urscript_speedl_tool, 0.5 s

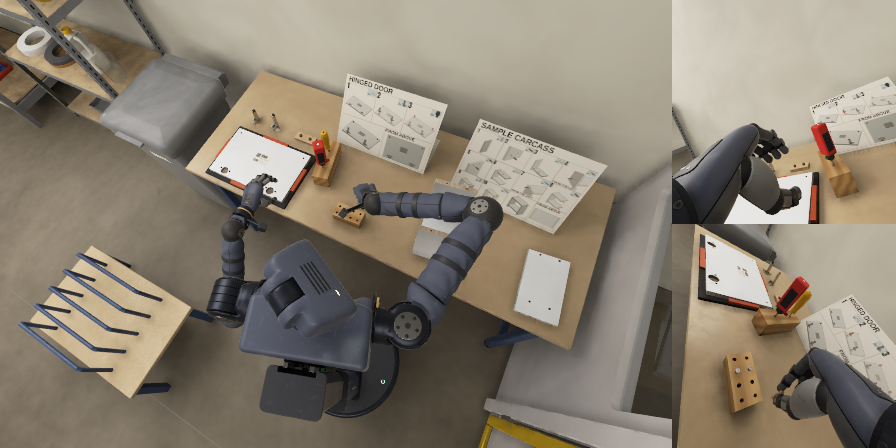R -33 1129 571, 0 100 2, -32 -1 95, 0, tips 15 38 125, 16 56 126, 7 44 67, -10 41 60, -21 40 54. L -345 1040 603, 39 73 55, -8 63 -78, 50, tips 15 -14 124, 21 -79 125, 4 -79 126, -13 -79 122, -28 -81 109. Base. Camera 1282, -10 91 40, 99 11 0

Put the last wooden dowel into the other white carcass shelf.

speedl(in_tool([-0.108, -0.133, -0.149, -0.01, -0.02, 0.02]), a=5) # right
rq_move(255) # right
set_thumb([0.003, 0.008, -0.004]) # right
set_index([0.003, -0.008, -0.002]) # right
set_middle([0.000, 0.000, -0.004]) # right
set_ring([-0.002, 0.001, -0.003]) # right
set_little([-0.001, 0.002, -0.004]) # right
speedl(in_tool([0.000, 0.000, 0.000, 0.00, 0.00, 0.00]), a=5) # left
rq_move(121) # left
set_thumb([0.000, 0.000, 0.000]) # left
set_index([0.000, 0.000, 0.000]) # left
set_middle([0.000, 0.000, 0.000]) # left
set_ring([0.000, 0.000, 0.000]) # left
set_little([0.000, 0.000, 0.000]) # left
set_base([0.000, 0.000, 0.000])
